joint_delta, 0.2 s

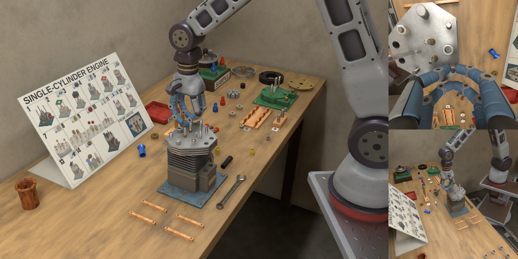R joints 30 22 110 0 48 6, 718 -253 186, 0 0 -100, 81 -59 0, 6, tips 18 -11 144, 18 11 144, -18 4 143, -18 -4 143. Torso joints 399. Base. Camera 752 757 761, -4 -85 -52, -100 5 0

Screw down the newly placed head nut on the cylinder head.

R499496504498499559494t500533477i500453460m500457461r500543462 B500500500
